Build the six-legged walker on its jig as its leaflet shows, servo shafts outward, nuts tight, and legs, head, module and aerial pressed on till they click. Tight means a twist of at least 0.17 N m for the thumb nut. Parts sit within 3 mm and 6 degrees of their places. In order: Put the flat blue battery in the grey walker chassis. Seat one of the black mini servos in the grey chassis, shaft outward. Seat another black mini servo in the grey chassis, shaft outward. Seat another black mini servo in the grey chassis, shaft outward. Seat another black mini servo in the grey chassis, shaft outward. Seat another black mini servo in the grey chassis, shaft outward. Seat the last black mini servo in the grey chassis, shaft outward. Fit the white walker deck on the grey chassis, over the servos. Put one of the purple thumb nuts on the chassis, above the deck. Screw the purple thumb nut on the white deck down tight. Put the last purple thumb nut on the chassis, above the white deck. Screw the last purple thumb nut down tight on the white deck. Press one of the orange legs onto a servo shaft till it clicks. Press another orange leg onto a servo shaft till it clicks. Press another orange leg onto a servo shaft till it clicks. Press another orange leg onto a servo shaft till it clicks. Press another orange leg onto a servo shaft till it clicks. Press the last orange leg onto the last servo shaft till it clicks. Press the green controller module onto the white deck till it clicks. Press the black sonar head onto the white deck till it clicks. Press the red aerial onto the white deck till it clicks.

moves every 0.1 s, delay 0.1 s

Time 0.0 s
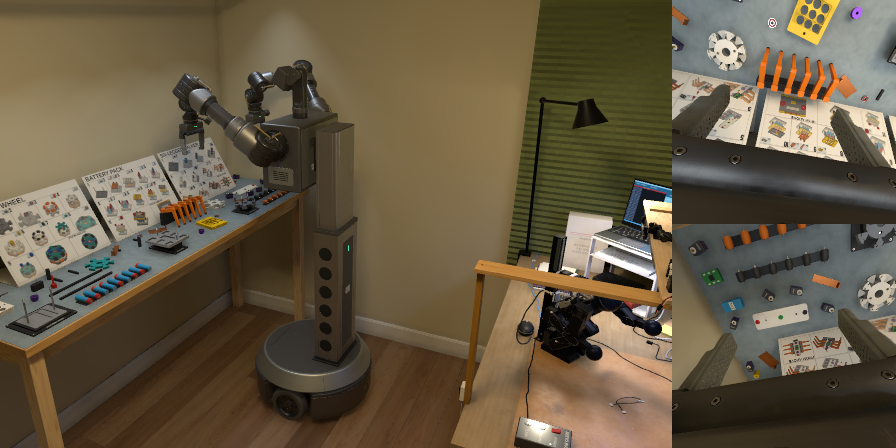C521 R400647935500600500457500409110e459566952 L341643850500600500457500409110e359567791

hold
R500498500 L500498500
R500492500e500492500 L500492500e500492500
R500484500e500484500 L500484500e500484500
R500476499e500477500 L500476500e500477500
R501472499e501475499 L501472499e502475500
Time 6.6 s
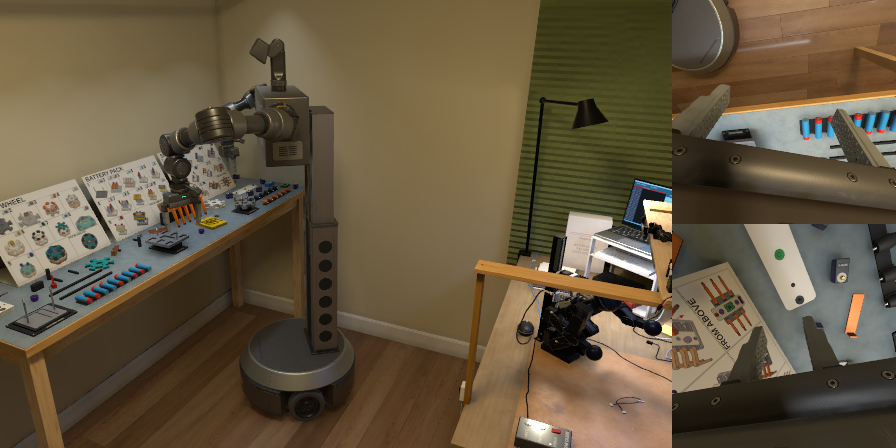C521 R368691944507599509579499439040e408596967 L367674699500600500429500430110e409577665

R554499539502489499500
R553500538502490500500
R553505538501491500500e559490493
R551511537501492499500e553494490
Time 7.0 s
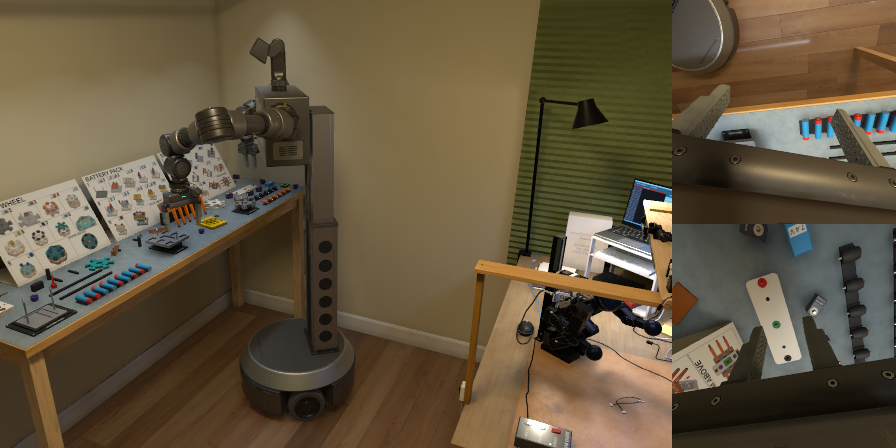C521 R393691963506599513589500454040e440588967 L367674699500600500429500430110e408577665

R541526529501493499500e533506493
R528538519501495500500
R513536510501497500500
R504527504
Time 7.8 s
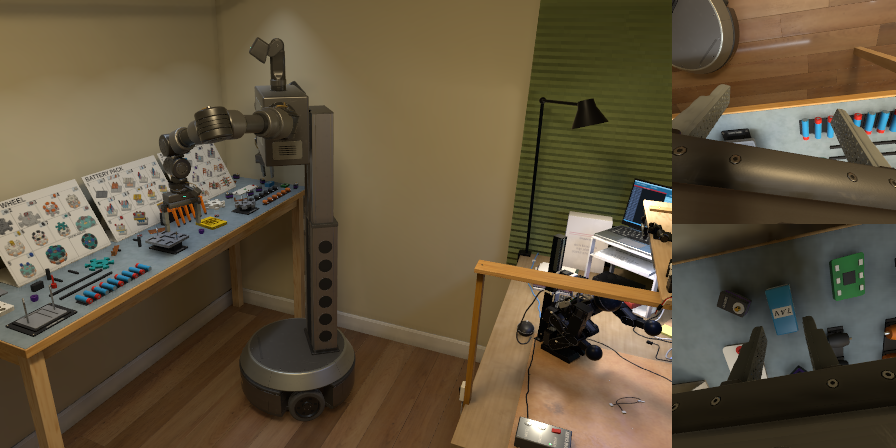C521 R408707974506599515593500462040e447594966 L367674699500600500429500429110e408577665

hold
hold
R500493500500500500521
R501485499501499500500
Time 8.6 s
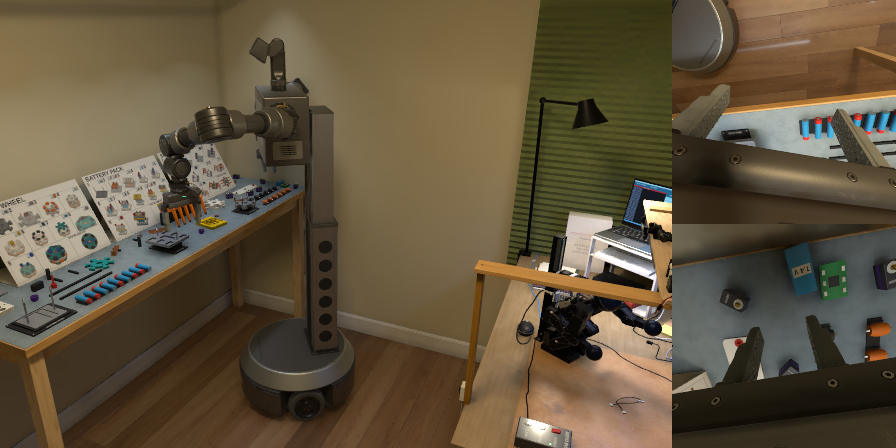C521 R413698972507597523595500469060e452587964 L367674699500600500429500430110e408577665

R518495491524480495500
R512498493517486497500
R510500496513489499500e514513496
R510500496512490500500e540522485
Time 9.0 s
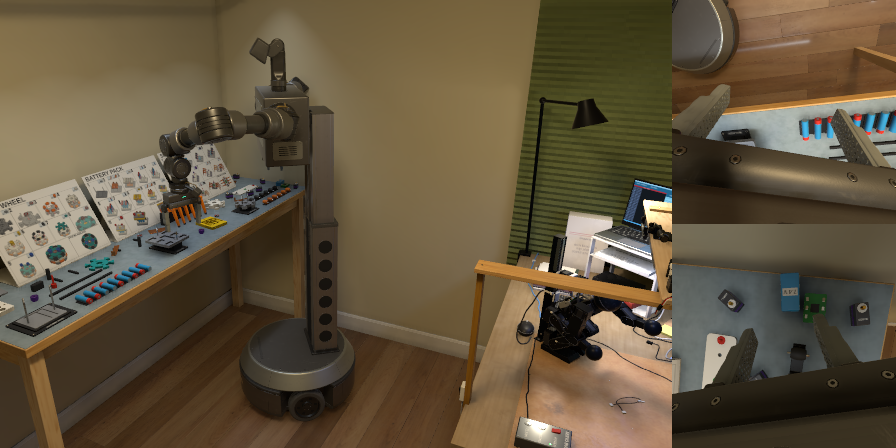C521 R420695968503585552600500494061e452590964 L367674699500600500429500429110e409577665

R512500496511492500500
R511504497
R509508499502498500500
R502506501500499500500
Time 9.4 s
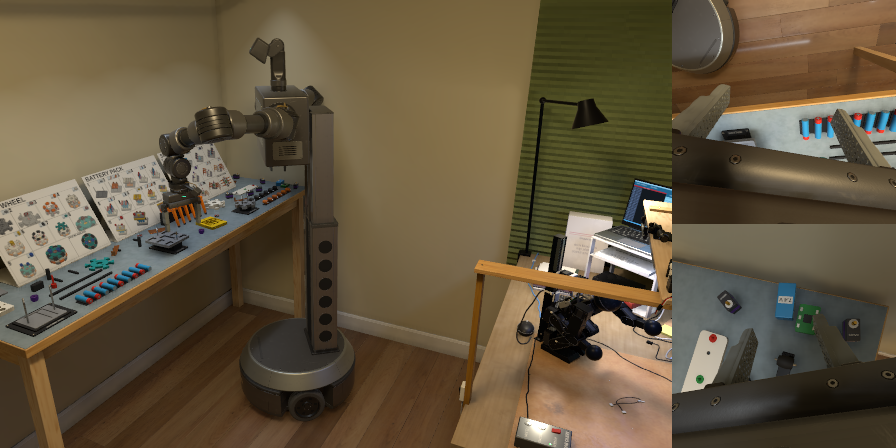C521 R424696967498579562600500502061e473600955 L367674699500600500429500430110e408577665

R499502501
hold
hold
R500503502e500501500
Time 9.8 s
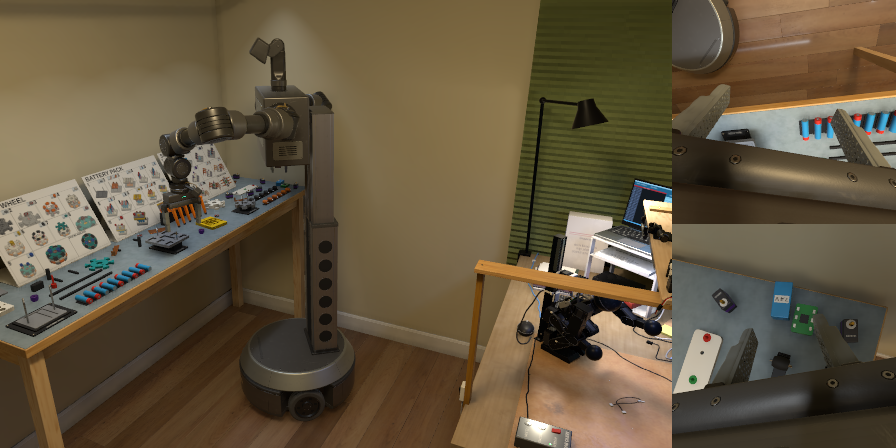C521 R424698967498579562600500503061e481604949 L367674699500600500429500429110e408577665

R501507505e499503498
R500515512e503511494
R499521518500501500500e510524487
R498525521e509529486
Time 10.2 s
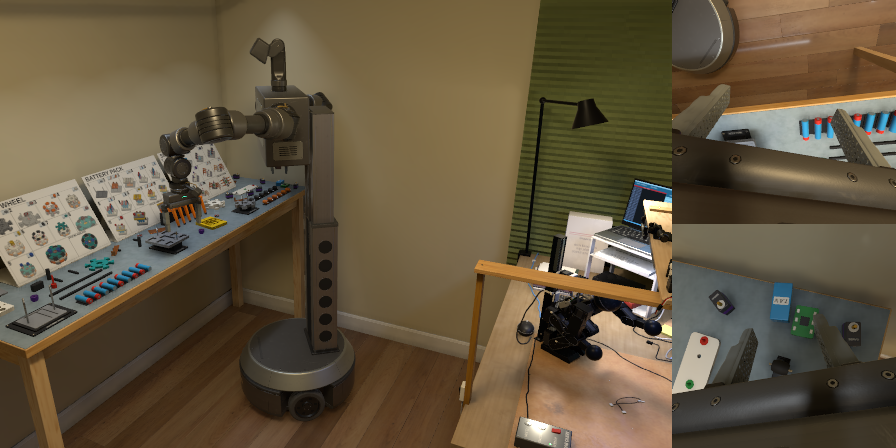C521 R424702971498579562600500503061e482609947 L367674699500600500429500429110e409577665

R499519516e504520491
R500508508
R500501501
hold
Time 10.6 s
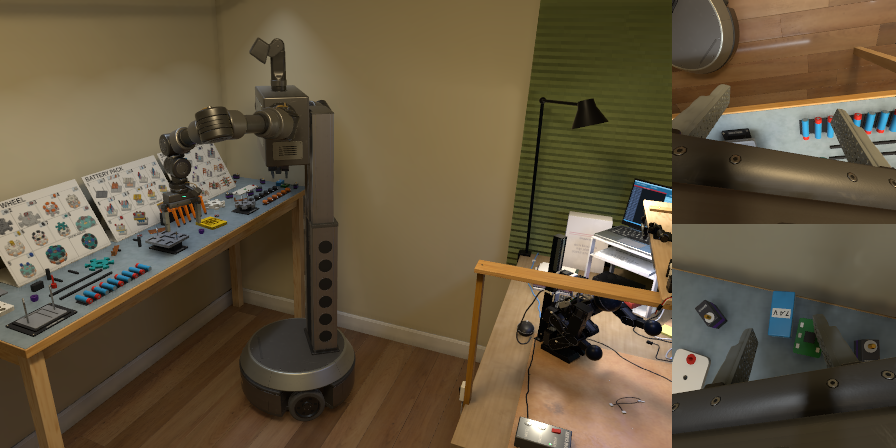C521 R424708976499579562600500502061e483614944 L367674699500600500429500429110e408577665

hold
R500500500500500500460
R500500501499500500460
R500500500500500500460
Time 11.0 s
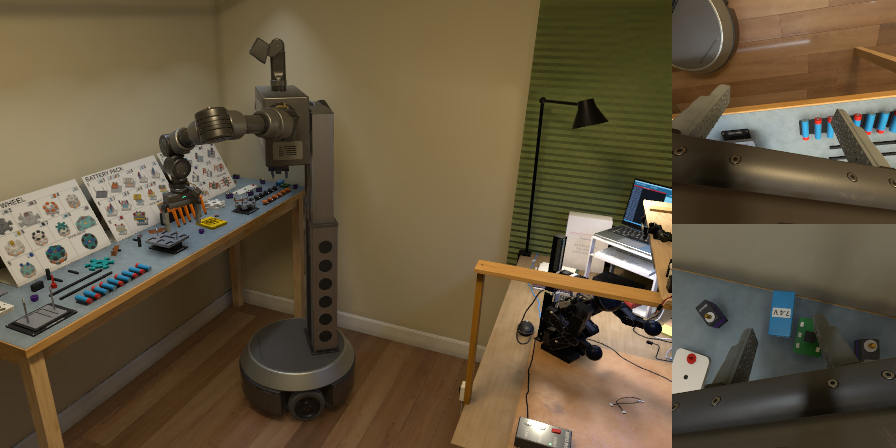C521 R424708976499579562600500502061e483614944 L367674699500600500429500429110e408577665

R500500500500500500500
R500500500500500500460
R500499500500500500469
hold
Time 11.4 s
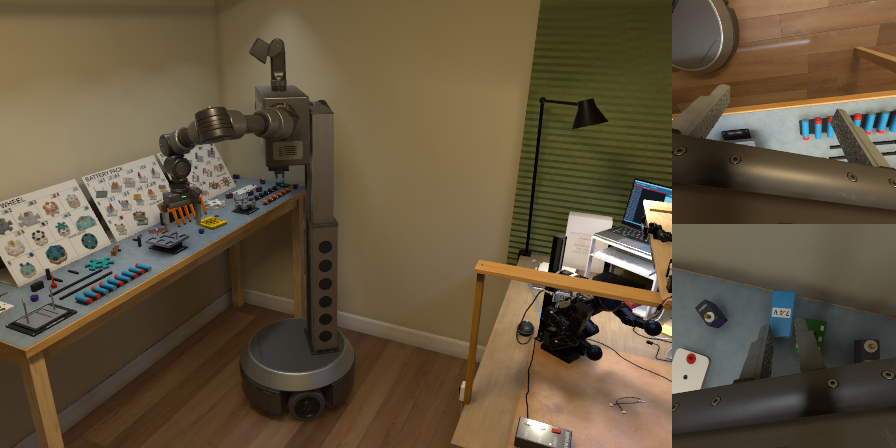C521 R424708976499579561600500503021e483614944 L367674699500600500429500429110e408577665

R500500500
hold
hold
hold
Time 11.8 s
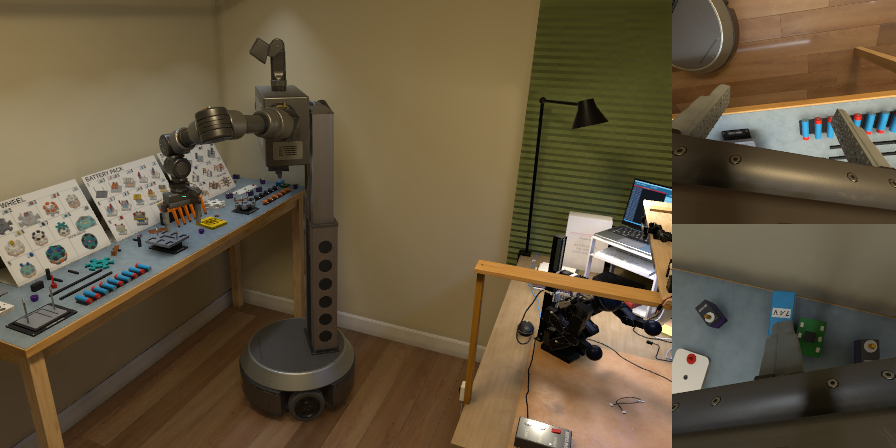C521 R424708976499579561600500502000e483614944 L367674699500600500429500429110e408577665

hold
R500500500500500500540
R500500500500500500540
R500500500500500500540
R500500500500500500540
R500500500500500500539
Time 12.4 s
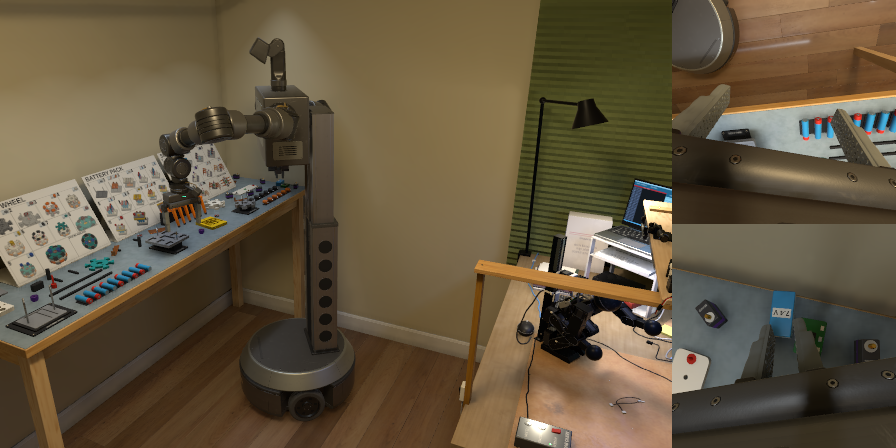C521 R424708976499579561600500502029e483614945 L367674699500600500429500429110e408577665

hold
hold
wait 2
R500499500
hold
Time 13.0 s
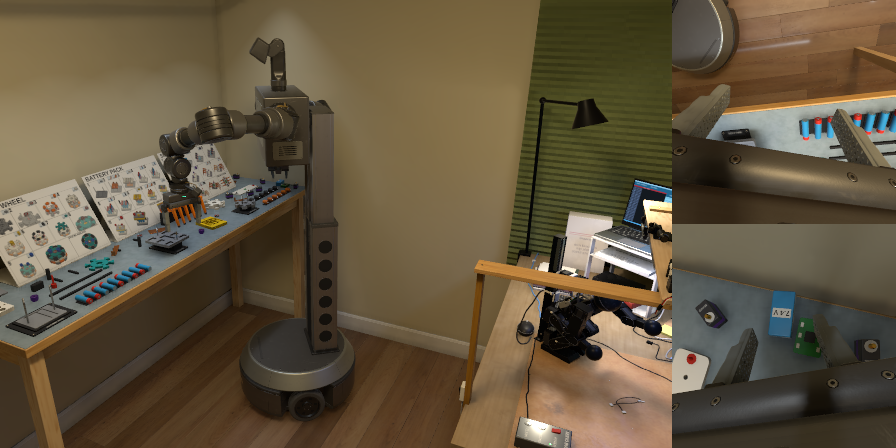C521 R424708976499579561600500502061e483614945 L367674699500600500429500429110e408577665

hold
hold
R500493495e498492505
R500485489e494483510
R500477481e490474515
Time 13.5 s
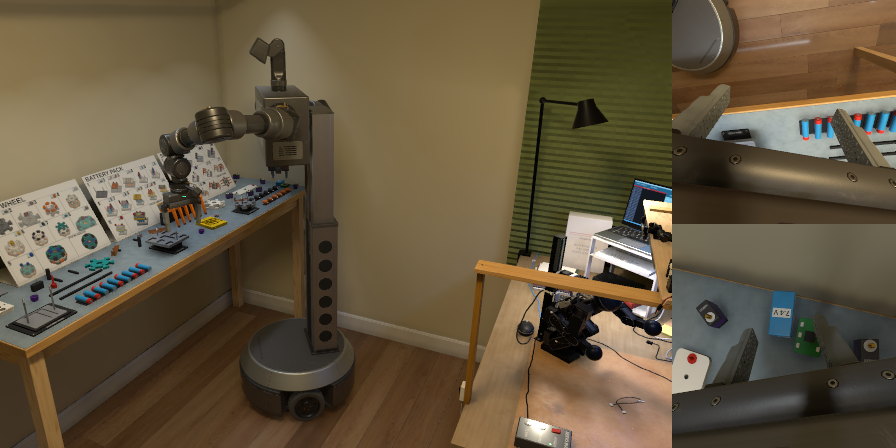C521 R424707975499579561600500502061e483613945 L367674699500600500429500430110e408577665

R501472477e480468520
R501474478e467464528
R500490491e481484515
R501503501e502503498
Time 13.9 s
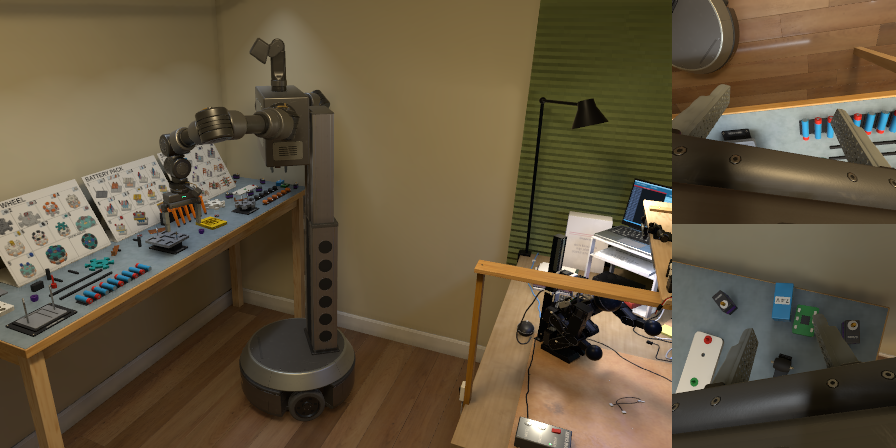C521 R424697967498579561600500503061e476601953 L367674699500600500429500429110e409577665

R502507504e510509493
Re504504497
R501500500
hold
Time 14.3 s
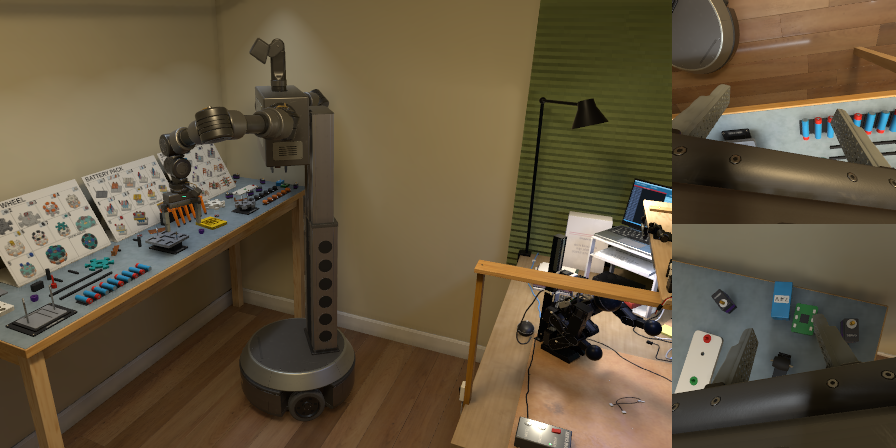C521 R425698967498579561600500502061e477602952 L367674699500600500429500429110e409577665

R499501501
R500504503
R501509507e508508493
R501516513e515518486
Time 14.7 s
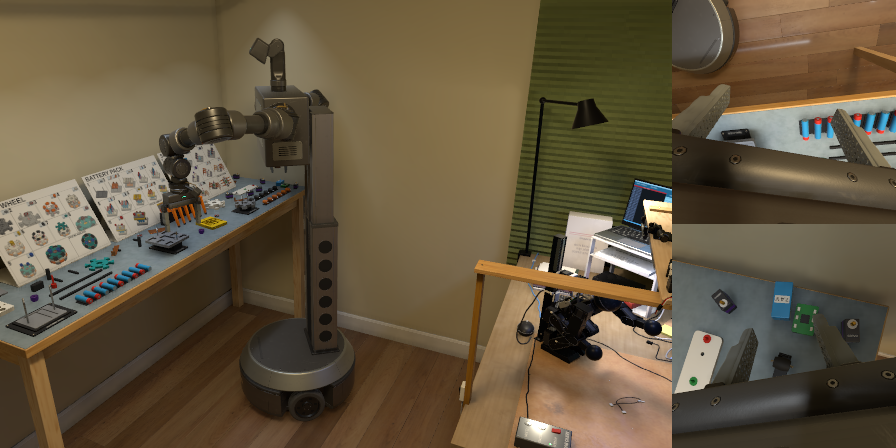C521 R424699968499579561600500502061e477603951 L367674699500600500429500429110e409577665

R500522518e518530479
R499524520e514531481
R498517514e505520490
hold
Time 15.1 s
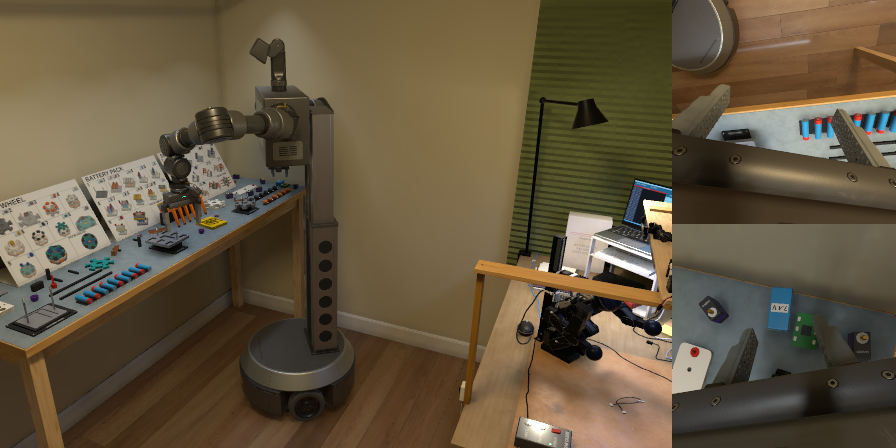C521 R424708975499579561600500502061e483614945 L367674699500600500429500429110e409577665

R499501501
R501499500500500500500
hold
hold
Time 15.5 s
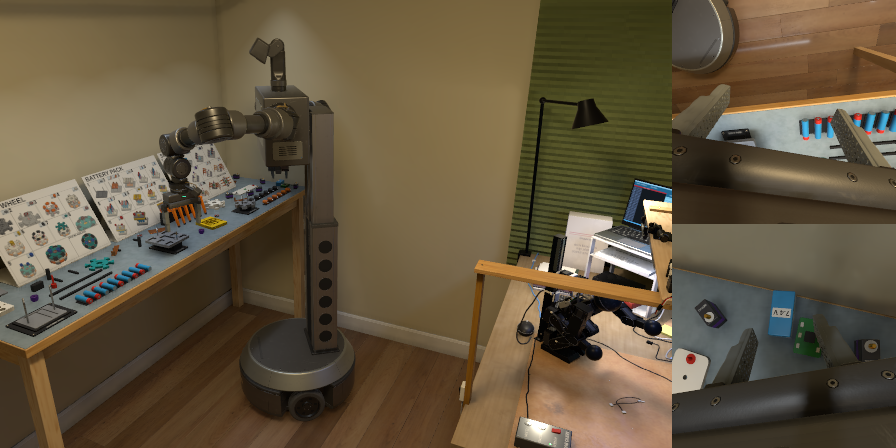C521 R424708976499579561600500503061e483614944 L367674699500600500429500429110e409577665

R500500500500500500460
R499500500500500500460
R499500500500500500460
R500500500500500500460
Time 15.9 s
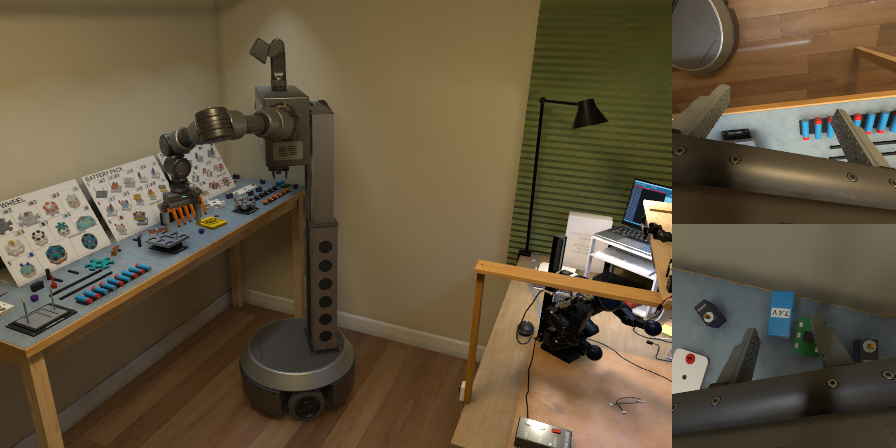C521 R424708976499579561600500503048e483614944 L367674699500600500429500429110e409577665

R501500500500500500466
hold
hold
hold
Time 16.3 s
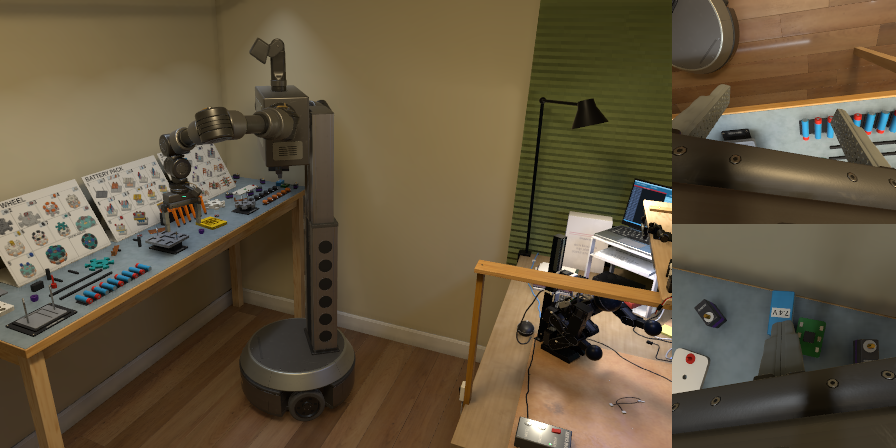C521 R424708976499579561600500503000e483614944 L367674699500600500429500429110e409577665

hold
hold
R500500500500500500540
R500500500500500500540
R500500500500500500540
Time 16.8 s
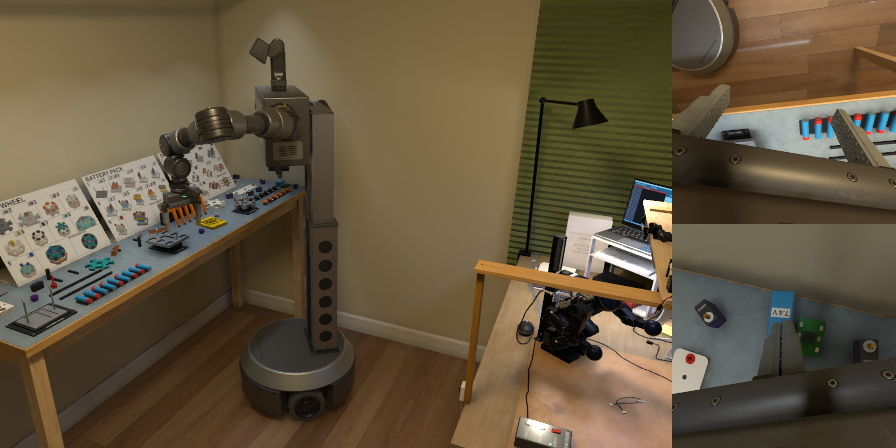C521 R424708976499579561600500503007e483614944 L367674699500600500429500429110e409577665

R500500500500500500540
R500500500500500500532
hold
hold
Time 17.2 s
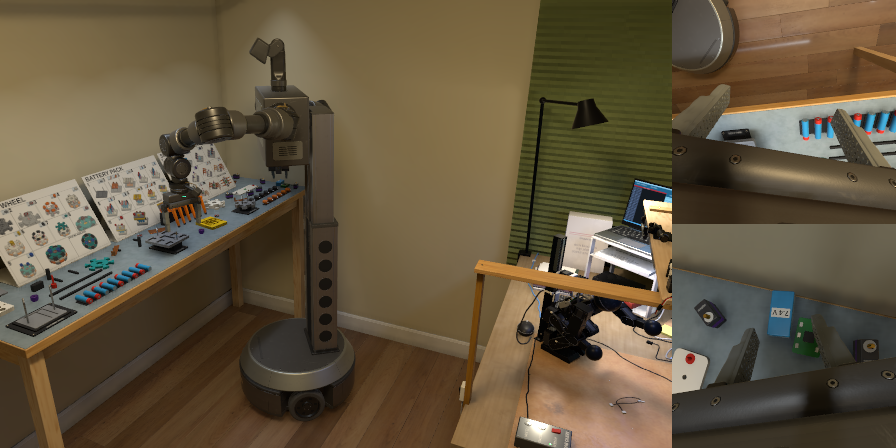C521 R424709976499579561600500503061e483614945 L367674699500600500429500429110e409577665

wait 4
R500499500
hold
hold
hold
R500493495e498491505
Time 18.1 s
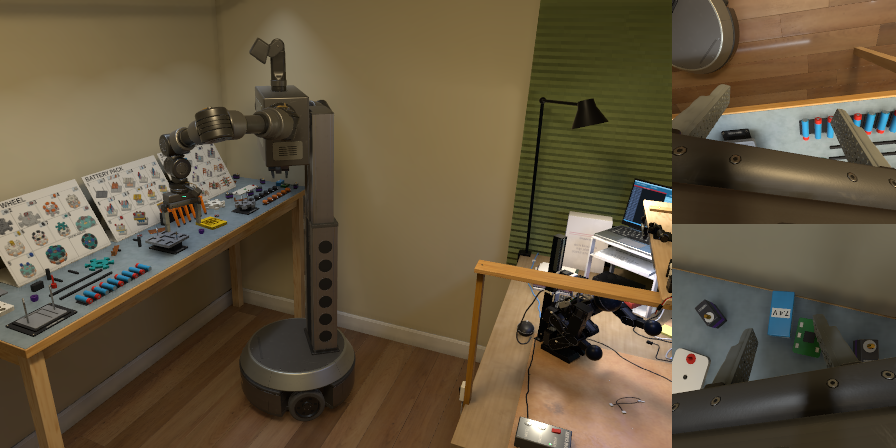C521 R424708976499579561600500503061e483614945 L367674699500600500429500429110e409577665

R500484488e493481511
R500471478e482464522
R500466473e465452534
R501479482e475469523
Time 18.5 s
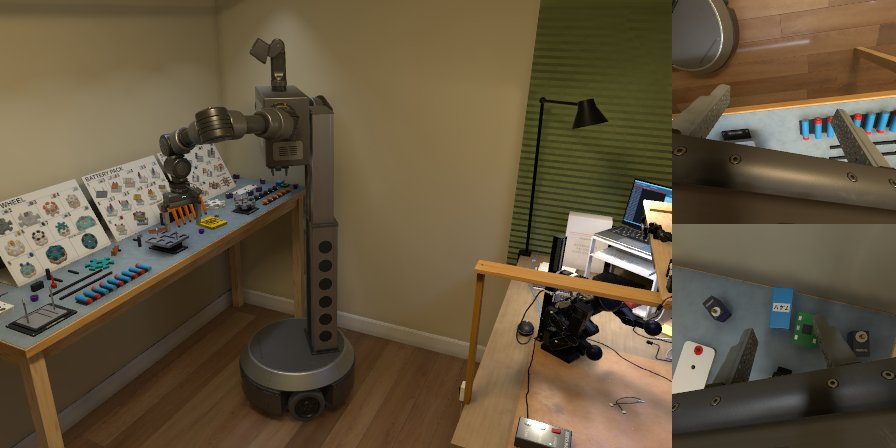C521 R424702971499579561600500502061e480607949 L367674699500600500429500429110e409577665

R501499496500500500500e498496503
R502507503e510508494
Re505503497
Re501500500
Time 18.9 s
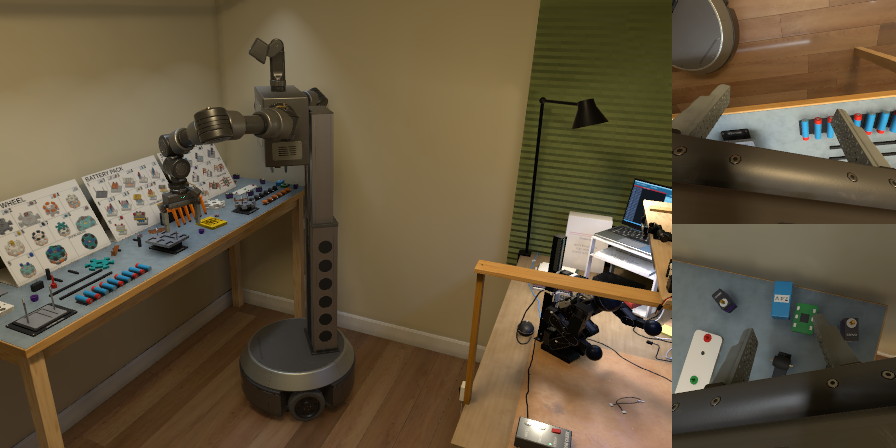C521 R424698967498579561600500503061e476600953 L367674699500600500429500430110e408577665

hold
hold
hold
R500504503
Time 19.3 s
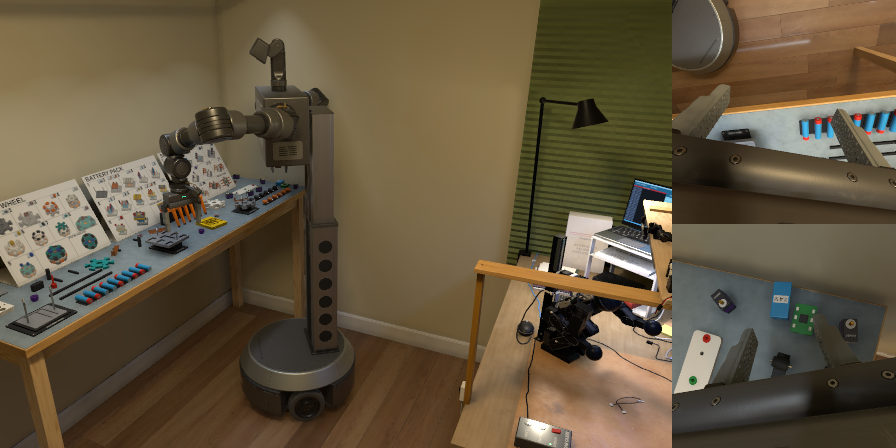C521 R425698967498579561600500503061e476600953 L367674699500600500429500429110e409577665

R500508506e511514490
R500515512e522527480
R499521517e523535475
R498524520e513530483
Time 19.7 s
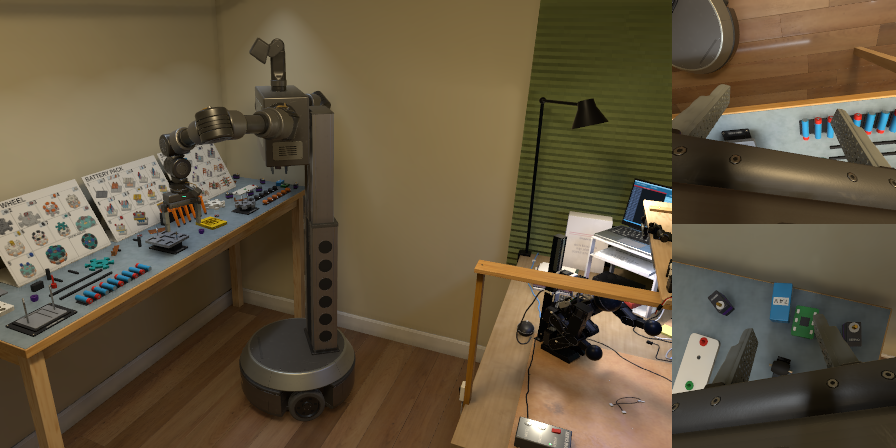C521 R425701970499579561600500503061e480606949 L367674699500600500429500429110e409577665

R498518516e502519492
R499509508e499507498
Re499502499
R500499500
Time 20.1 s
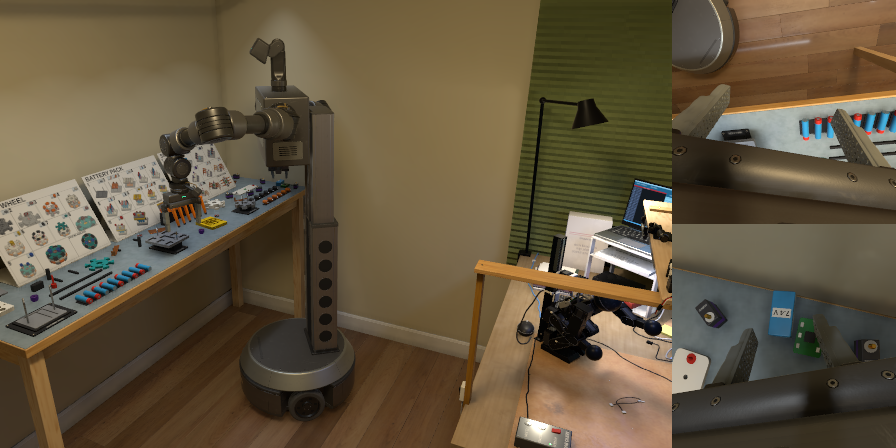C521 R424709976498579561600500503061e483615944 L367674699500600500429500429110e409577665

hold
hold
R500500500500500499500
R500500500500500499460
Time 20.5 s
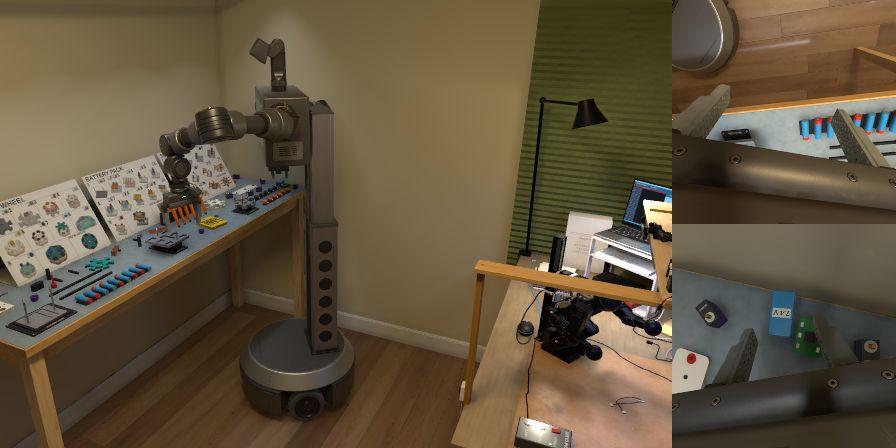C521 R424708976498579561600500503061e483614944 L367674699500600500429500429110e409577665

R499500500500500500460
R500500500500500500460
hold
R500500500500500500460
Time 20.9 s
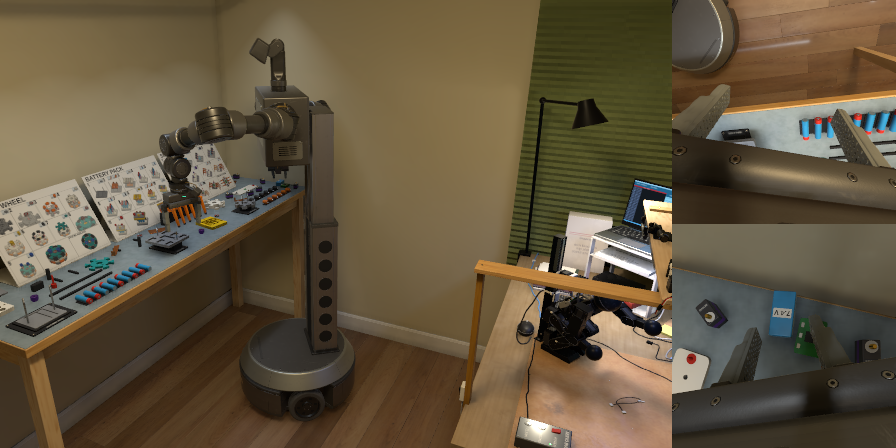C521 R424709976499579561600499503045e483615945 L367674699500600500429500429110e409577665

R500500500500500500469
hold
hold
hold
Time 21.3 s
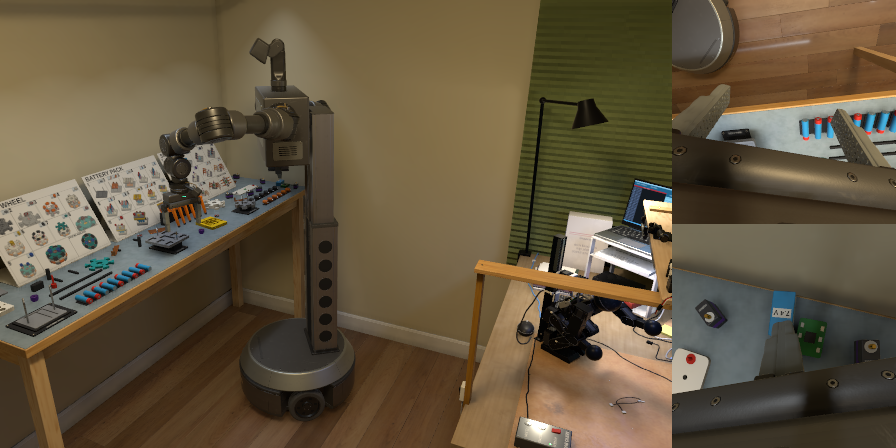C521 R424708976499579561600499503000e483615945 L367674699500600500429500429110e409577665

hold
R500500500500500500540
R500500500500500500540
R500500500500500500540
R500500500500500500540
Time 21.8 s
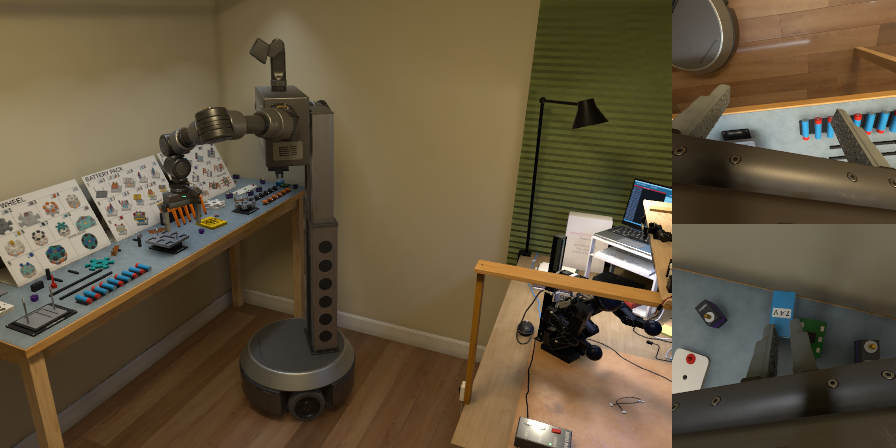C521 R424708976499579561600499503022e483615945 L367674699500600500429500429110e409577665

R500500500500500500532
hold
hold
hold
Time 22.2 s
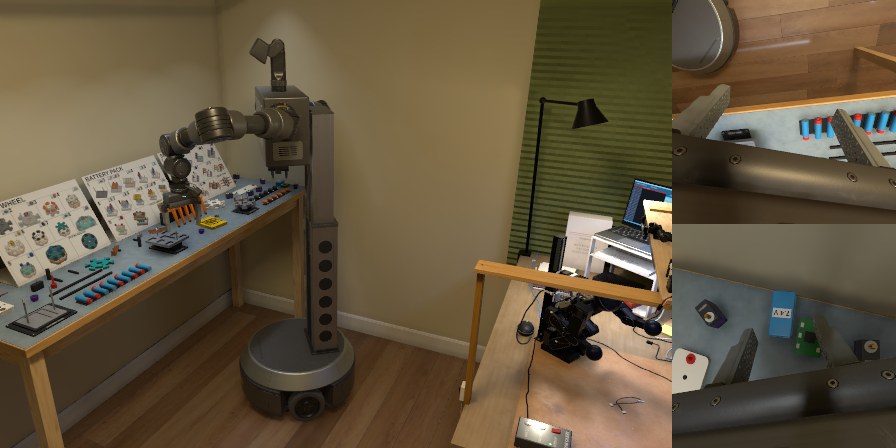C521 R424708976499579561600499503061e483615945 L367674699500600500429500429110e409577665

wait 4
R500492495e499491504
R501483488e495480510
R500473479e485467521
R501467473e467457533
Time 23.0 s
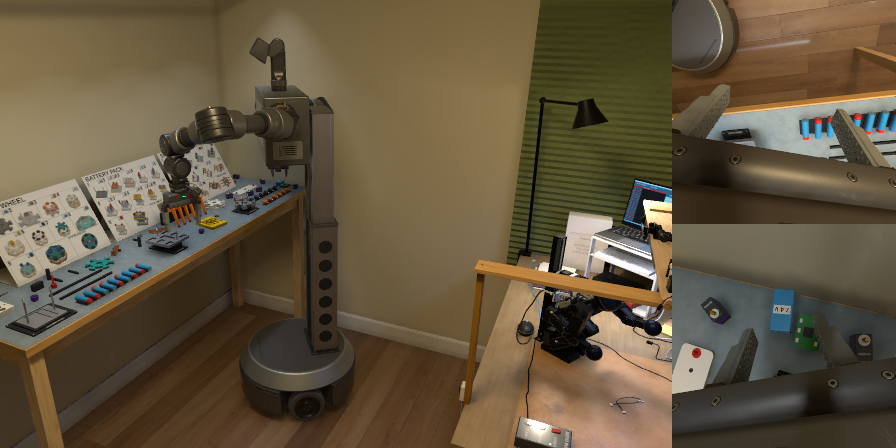C521 R424702972499579561600499503061e480607949 L367674699500600500429500429110e408577665

R500477480e472469525
R501496495e494494506
R502507503e508507495
R503505503500500500500e507505495
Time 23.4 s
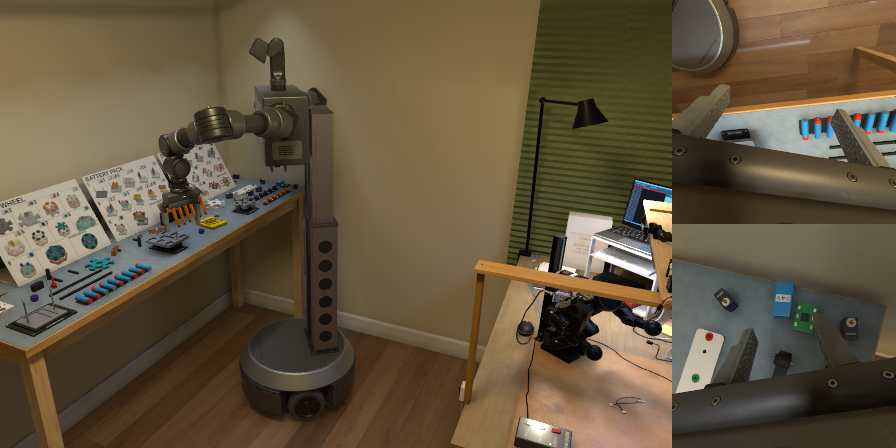C521 R424697967499579561600499503061e474600954 L367674699501600500429500430110e408577665

Re502500499
hold
hold
R499503502
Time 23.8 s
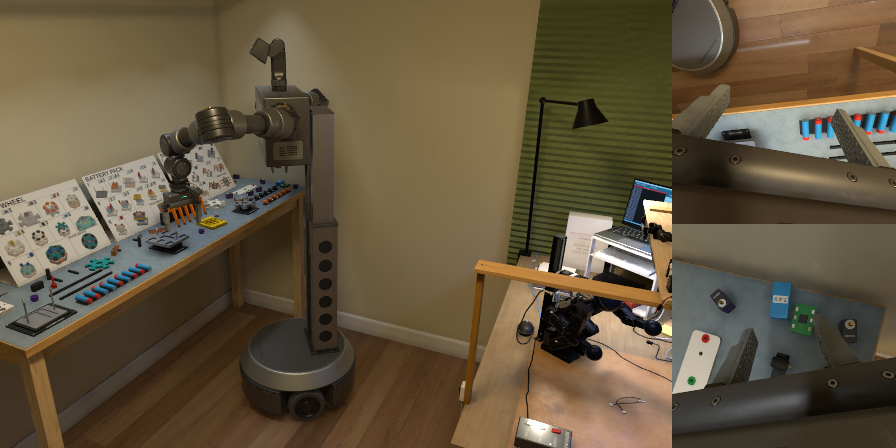C521 R425698967499579562600499503061e476601953 L367674699500600500429500429110e409577665

R500507505e507507495
R501513511500500501500e517517484
R500519516e524530476
R499524520e518533478
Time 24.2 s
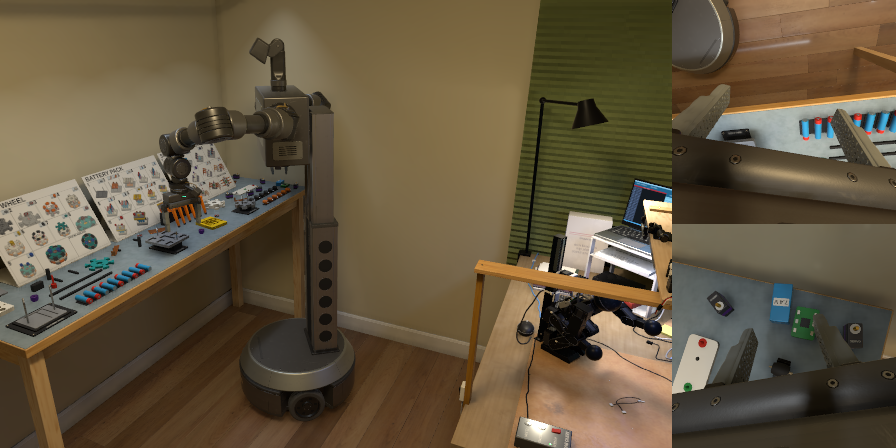C521 R425703971499579561600500503061e482608947 L367674699500600500429500430110e409577665

R498520517500500500500e507523489
R498510510e499509498
Re500502500
hold
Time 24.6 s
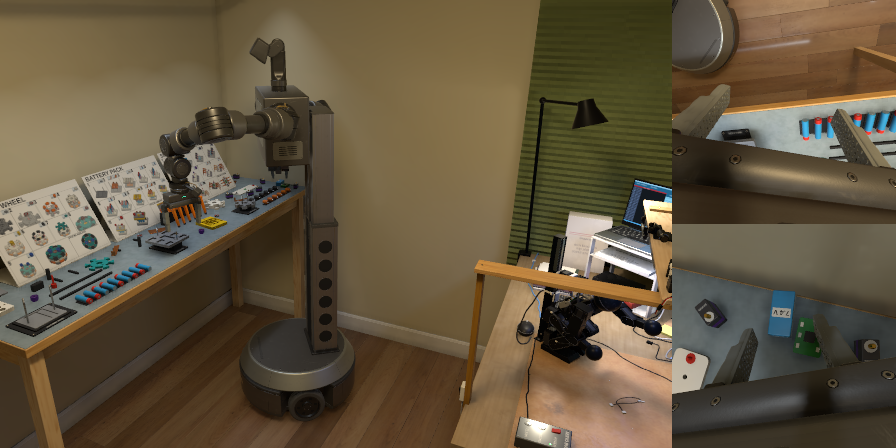C521 R424709976499579561600500503061e483614945 L367674699500600500429500429110e409577665

hold
hold
hold
R500500500500500500460
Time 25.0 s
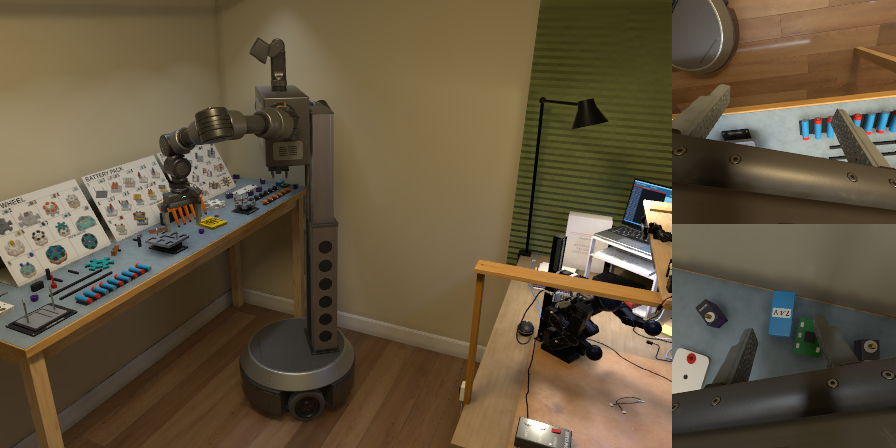C521 R424708976498579561600500503061e483614945 L367674699500600500429500429110e409577665

R500500500500500500460
R500500500500500500460
hold
R500500500500500500460
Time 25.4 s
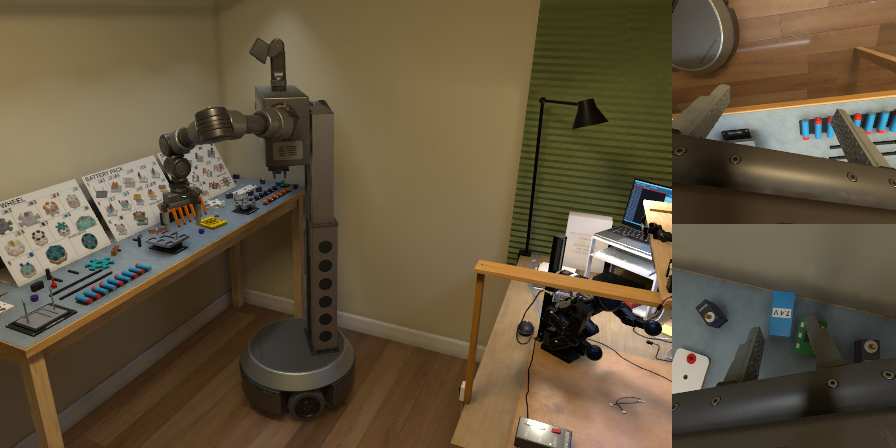C521 R424708976498579561600500503031e483614945 L367674699500600500429500429110e409577665

R500500500500500500469
hold
hold
hold
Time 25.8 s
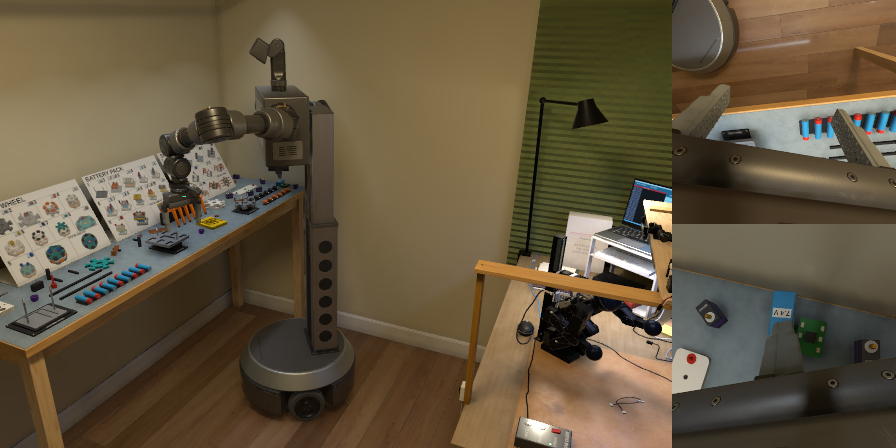C521 R424708976498579561600500503000e483614945 L367674699500600500429500429110e409577665

hold
R500500500500500500540
R500500500500500500540
R500500500500500500540
R500499500500500500540
R500499500500500500540
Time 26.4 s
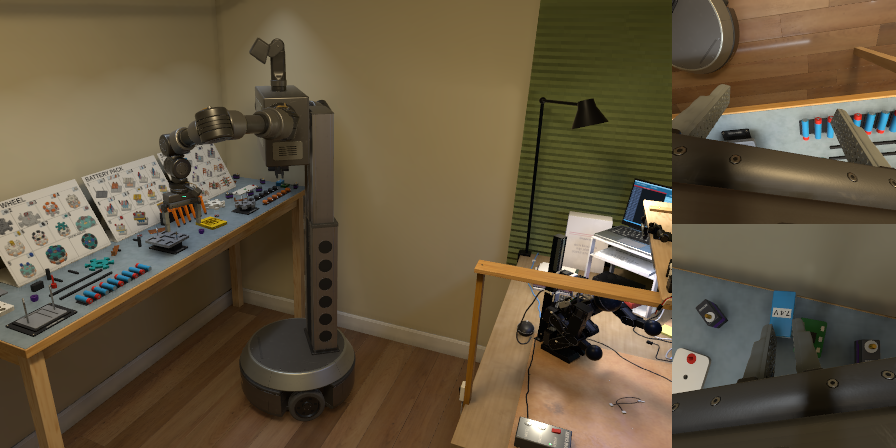C521 R424708976498579561600500503026e483614945 L367674699500600500429500429110e409577665

R500500500500500500528
hold
R500500500
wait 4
R499500502499502500481e496501503
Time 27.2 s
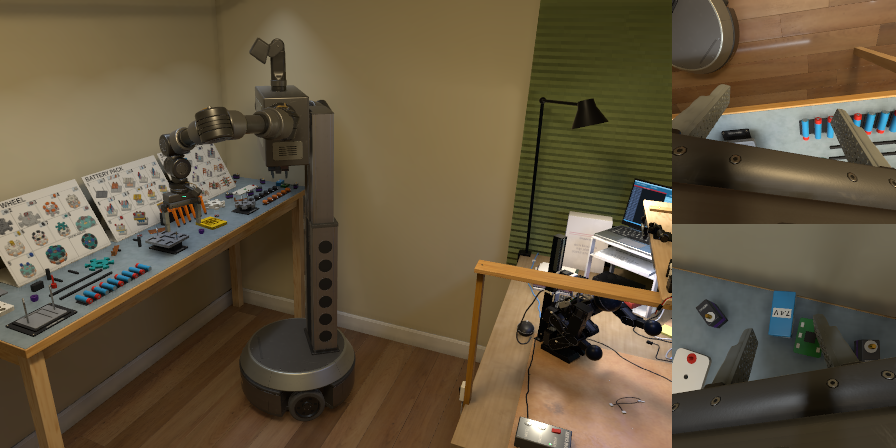C521 R424708976498579561600500503061e483614945 L367674699500600500429500429110e409577665

R498500504498505500500e490503507
R497501507497510500500e481508513
R497502509496514500500e472511518
R498504511495517501500e466510519
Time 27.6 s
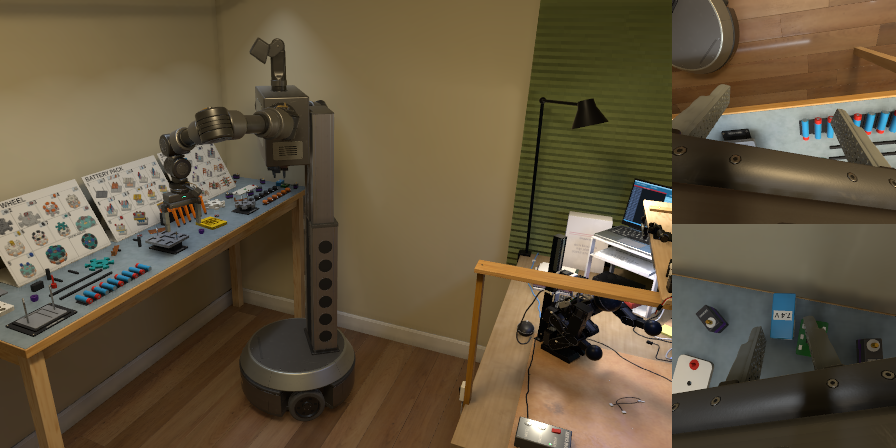C521 R423708977502580560600500496042e479615947 L367674699500600500429500429110e408577665

R500506512495518500500e468511517
R503511512496514500500e479510509
R504514511e492509501
R504516510
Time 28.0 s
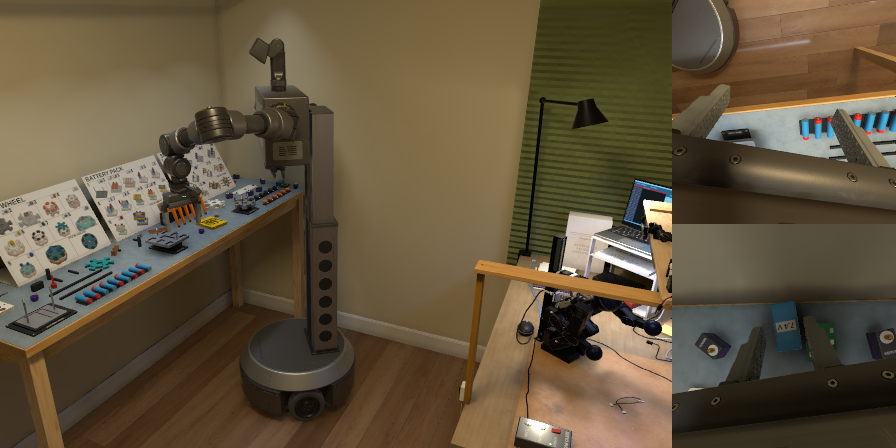C521 R423712983514584552596500473042e468620953 L367674699500600500429500430110e409577665

R503515509
R502512507
R501508505
hold
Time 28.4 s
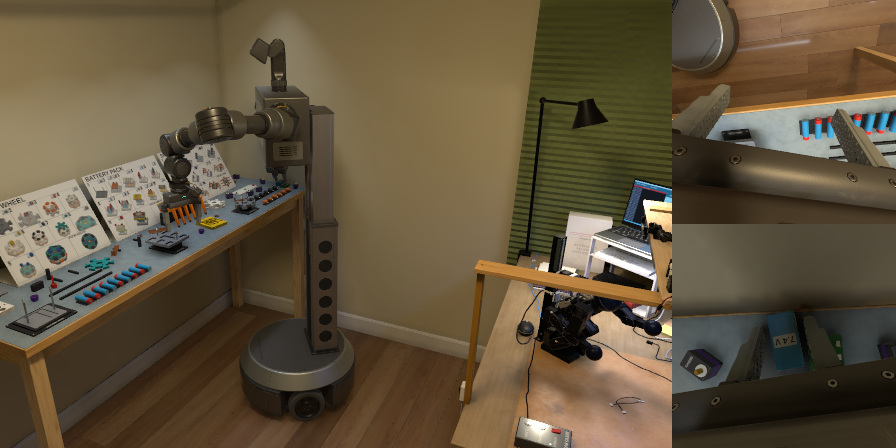C521 R424717986515584552596500473042e468622952 L367674699500600500429500429110e409577665

hold
hold
R500500500500500500460
R500500500500500500460
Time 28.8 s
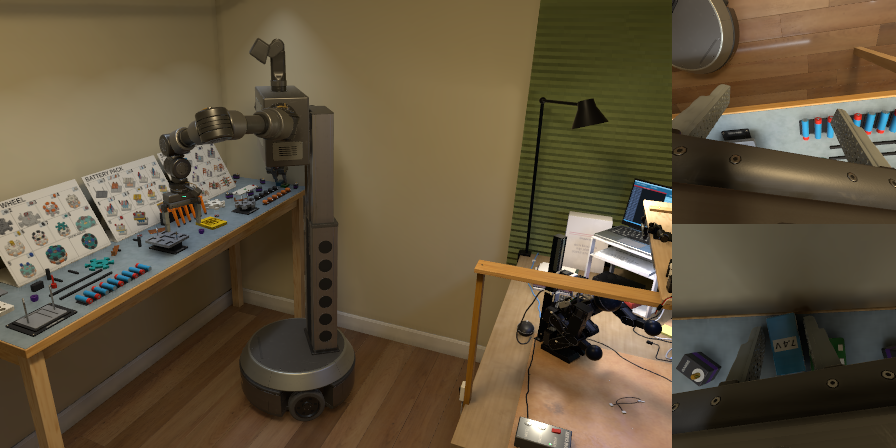C521 R424718986515584552596500473042e468622952 L367674699500600500429500429110e409577665

R500500500500500500460
R500500500500500500470
hold
hold
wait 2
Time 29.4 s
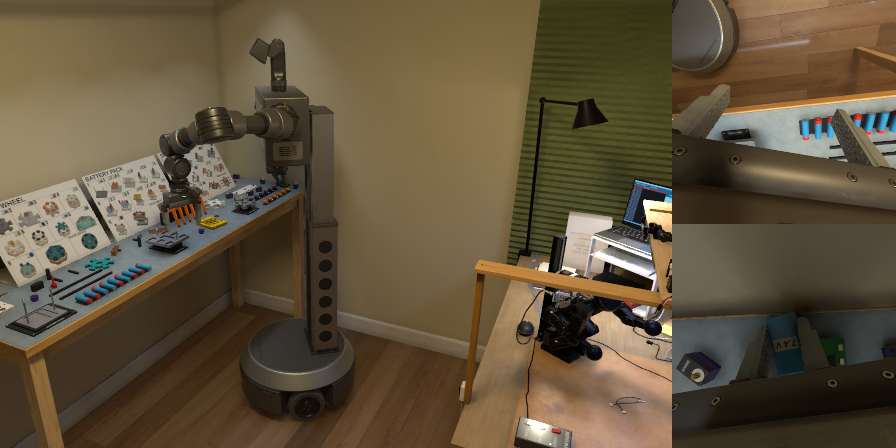C521 R424718986515584552596500473029e468622952 L367674699500600500429500429110e409577665

R499493496
R497484490
R494469480e491485510
R492456473e471463525
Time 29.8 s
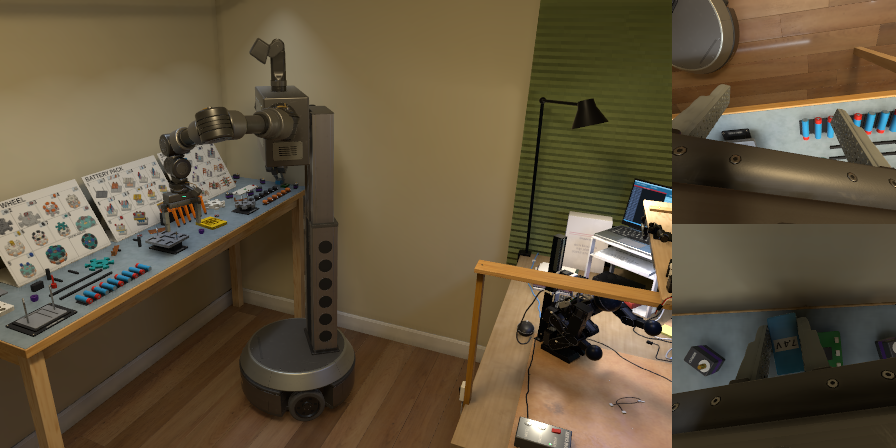C521 R423712982514584552596501473029e468619953 L367674699500600500429500430110e409577665

R489447470e445439539
R484447470500499499500e424430540
R468457476498496499500e417440529
R451471485495492499500e427457517
